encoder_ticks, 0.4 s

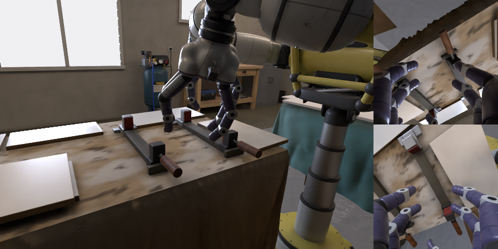R joints 101 24 -85 95 -82 99 97, 682 -111 151, 4 -3 -100, -91 42 -5, 98, tips 29 -66 234, 29 57 234, -29 57 234, -29 -57 234. L joints 95 18 -79 69 -86 89 25, 863 66 144, 10 -23 -97, 88 -43 19, 101, tips 29 65 235, 29 -62 235, -29 -62 235, -29 62 235. Torso joints 522. Camera 1171 606 353, -45 -84 -32, -88 47 2
3193,2326,1085,3133,1113,3180,3147,98,29,-66,234,29,57,234,-29,57,234,-29,-57,234,3127,2255,1145,2836,1066,3058,2332,101,29,65,235,29,-62,235,-29,-62,235,-29,62,235,522

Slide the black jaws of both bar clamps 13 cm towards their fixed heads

3174,2247,1084,3102,1082,3152,3002,102,29,-63,235,29,64,235,-29,64,235,-29,-64,235,3119,2182,1138,2737,1016,2977,2491,102,29,64,234,29,-64,234,-29,-64,234,-29,64,234,522
